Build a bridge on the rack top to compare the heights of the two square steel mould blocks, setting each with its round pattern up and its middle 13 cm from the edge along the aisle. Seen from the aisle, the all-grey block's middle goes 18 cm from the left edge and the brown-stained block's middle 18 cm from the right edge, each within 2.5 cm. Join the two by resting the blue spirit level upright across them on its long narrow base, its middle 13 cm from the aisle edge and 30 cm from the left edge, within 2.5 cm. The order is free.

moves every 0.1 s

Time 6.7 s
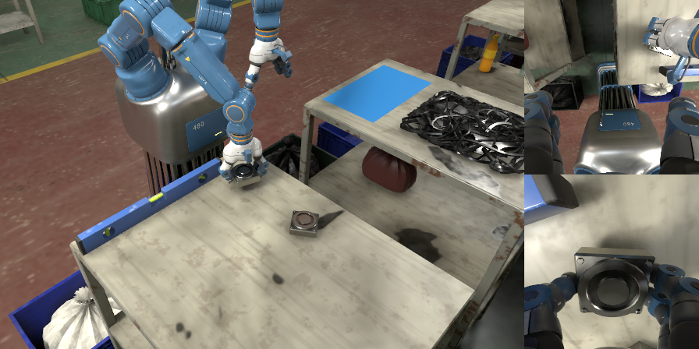C541 R485704477502600500589498546064t500457616i515544618m485544618e431596495 L501649515500600499430499429114t500572616i515429617m485429617e484570587

R482498492500482500500
R481500493500483500500
R480503492500486500500
R481505491500490500500
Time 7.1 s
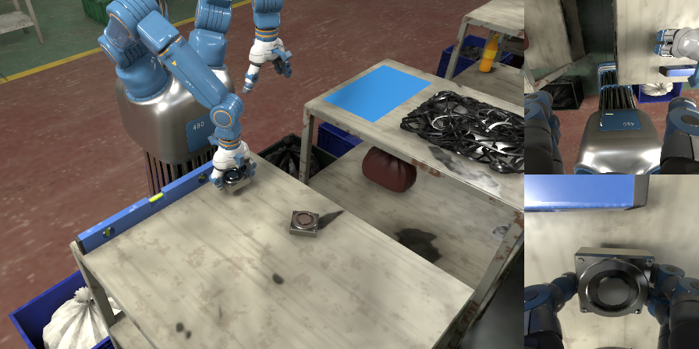C541 R477705473502600501574498567064t500457616i515544618m485544618e425596492 L501649515500600499430499429114t500572616i515429617m485429617e484570587

R488503494500495500500
hold
hold
R500496502
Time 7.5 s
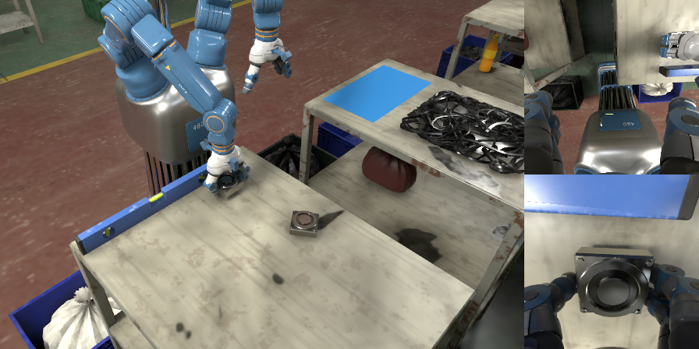C541 R474707471502600501571498571064t500457616i515544618m485544618e423597490 L501649515500600499430499429114t500572616i515429617m485429617e484570587

hold
hold
R499496501
hold
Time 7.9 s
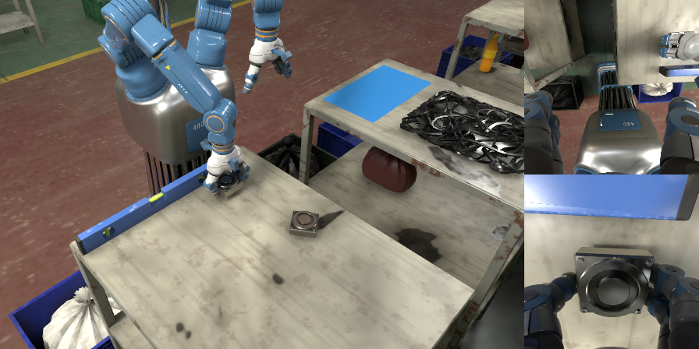C541 R474707471502600501571498570064t500457616i515544618m485544618e423597490 L501649515500600499430499429114t500572616i515429617m485429617e484570587

hold
hold
hold
R499500501
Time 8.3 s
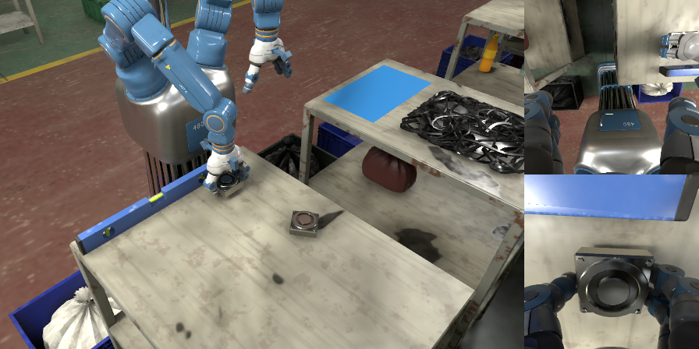C541 R474707471502600501571498570064t500457616i515544618m485544618e423597490 L501649515500600499430499429114t500572616i515429617m485429617e484570587

R499504501
R499504501
R499505500t500513497i500488498m500488498
R499503501t500504500i500496500m500496500
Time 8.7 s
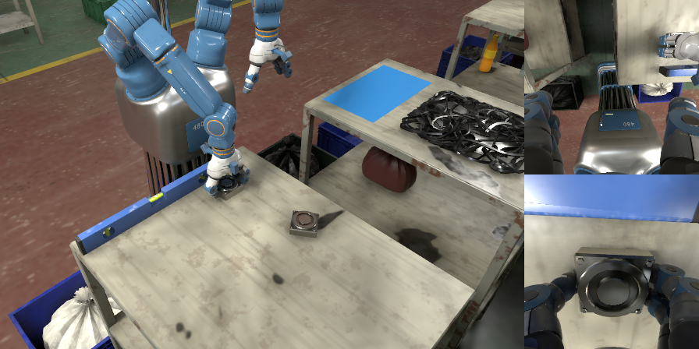C541 R474710471502600501571498570064t500457615i515544618m485544618e424599490 L501649515500600499430499429114t500572616i515429617m485429617e484570587

R499500501t500499500i500501500m500501500
Rt500499500
Rt500499500i500502500m500502500
Rt500498500i500502500m500502500
Rt500493500i500506500m500506500
Rt500488500i500509500m500509500
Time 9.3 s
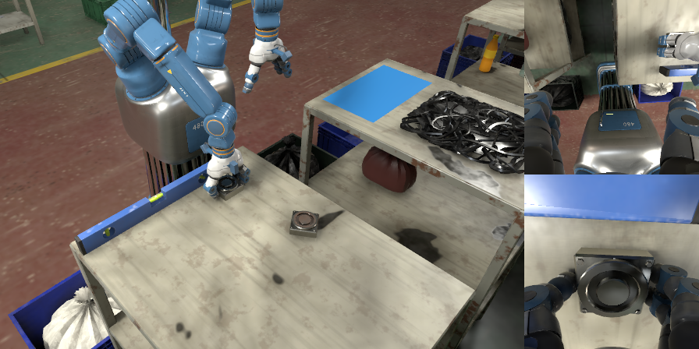C541 R474710471502600501571498571071t500454616i515547618m485547618e424599490 L501649515500600499430499429114t500572616i515429617m485429617e484570587

Rt500487500i500507500m500507500
R500501500t500493500
Rt500498500
Rt500501500
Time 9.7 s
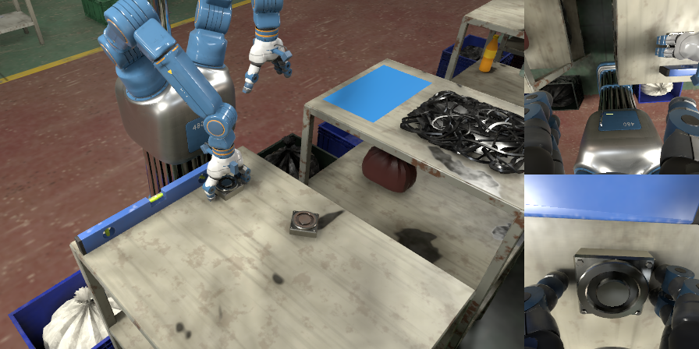C541 R474710471502600501571498570087t500444616i515554618m485554618e424599490 L501649515500600499430499429114t500572616i515429617m485429617e484570587

Rt500502500
hold
Rt500502500
R500493501501502499500
R500481500502507499500
R501474498503512498500t500499500
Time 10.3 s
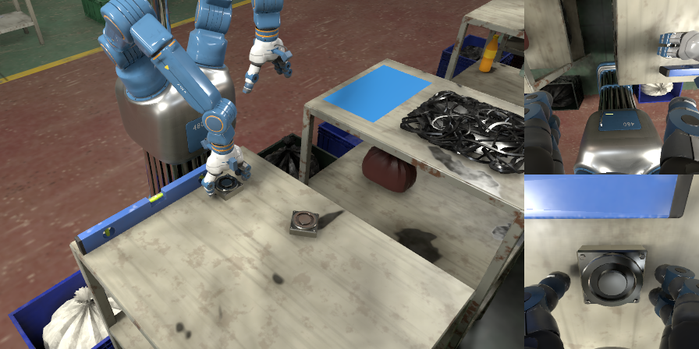C541 R474705471503600502576496565086t500445616i515554618m485554618e422597490 L501649515500600499430499429114t500572616i515429617m485429617e484570587

R504475497503516497500t500499500
R506479495504518497500
R509483494504518497500
R510488492504518497500
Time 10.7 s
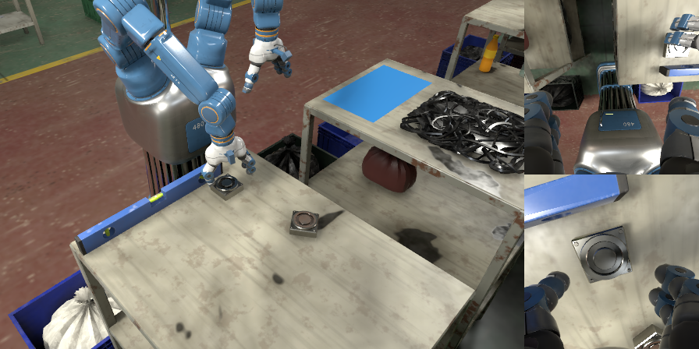C541 R477696469509599506590489542087t500444616i515554618m485554618e419593491 L501649515500600499430499429114t500572616i515429617m485429617e484570587

R512492492504518497500
R512494492504518497500t500499500i500501500m500501500
R512495491504518497500
R512497491504518497500
